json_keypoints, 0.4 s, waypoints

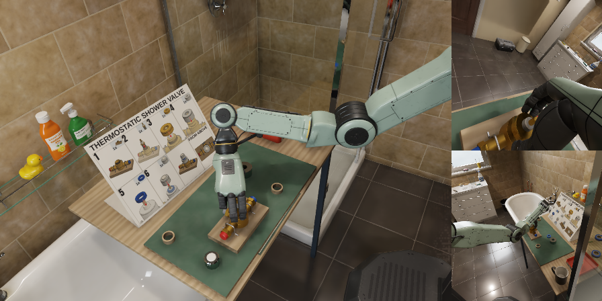R 640 291 920, 0 0 -100, -42 91 0, 53, tips 20 20 149, 30 92 150, 8 92 150, -14 48 80. Camera 342 872 1691, 36 -67 -65, -91 -41 -9
{"arm": {"points": [640.3, 291.4, 1039.9, 655.9, 258.0, 920.0, 624.9, 324.4, 919.8], "thumb": [19.6, 20.0, 148.8], "index": [30.3, 92.2, 149.7], "middle": [8.0, 92.3, 149.8], "ring": [-13.6, 48.3, 79.6]}}

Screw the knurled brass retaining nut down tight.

{"arm": {"points": [639.2, 291.2, 1040.8, 662.8, 263.5, 920.8, 615.8, 319.7, 920.9], "thumb": [19.9, 20.2, 148.8], "middle": [8.0, 92.8, 149.7], "ring": [-13.6, 48.3, 79.7]}}
